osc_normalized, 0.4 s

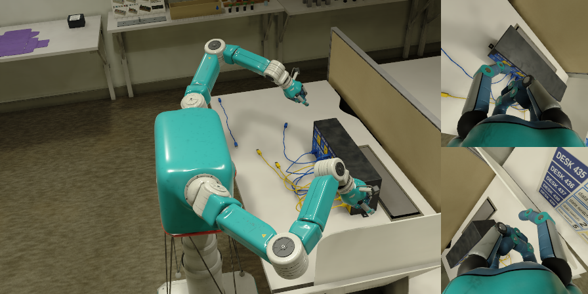R 532 -333 1023, 64 0 -77, -77 0 -64, 0, tips 0 18 95, 19 0 123, 0 -16 67, -18 0 123. L 533 341 1020, 65 0 -76, 76 0 65, 0, tips 0 -18 95, 18 0 123, 0 16 67, -18 0 123. Base. Camera -6 -1304 2014, 8 81 -58, 99 -14 -7

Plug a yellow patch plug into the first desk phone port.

[-0.004, -0.002, 0.002, 0.000, 0.000, 0.000, 1.00, 0.000, 0.000, 0.000, 0.000, 0.000, 0.000, 0.000, 0.000, 0.000, 0.000, 0.000, 0.000, 0.007, 0.000, -0.001, 0.000, 0.000, 0.000, 1.00, 0.000, 0.000, 0.000, 0.000, 0.000, 0.000, 0.000, 0.000, 0.000, 0.000, 0.000, 0.000, 0.032, -0.035, 0.189]
